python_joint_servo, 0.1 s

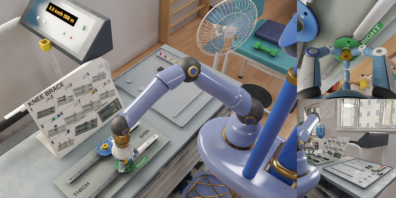R joints -29 50 42 83 -35 61 -105, 368 441 55, 0 -1 -100, -100 -6 0, 25, tips 0 -21 132, 17 10 132, -17 10 132. Torso joints 539. Base. Camera -133 888 1138, 44 -53 -72, -76 -65 1
arm.servo_j([-0.508, 0.865, 0.732, 1.448, -0.618, 1.073, -1.837])
arm.gripper.move(0.025)
arm.move_thumb(0.000, -0.021, 0.132)
arm.move_index(0.017, 0.010, 0.132)
arm.move_middle(-0.017, 0.010, 0.132)
torso.move(0.539)
base.move(0.000, 0.000, 0.000)

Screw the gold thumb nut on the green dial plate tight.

arm.servo_j([-0.521, 0.858, 0.709, 1.447, -0.598, 1.066, -1.744])
arm.gripper.move(0.010)
arm.move_thumb(0.000, -0.017, 0.130)
arm.move_index(0.011, 0.006, 0.128)
arm.move_middle(-0.011, 0.006, 0.128)
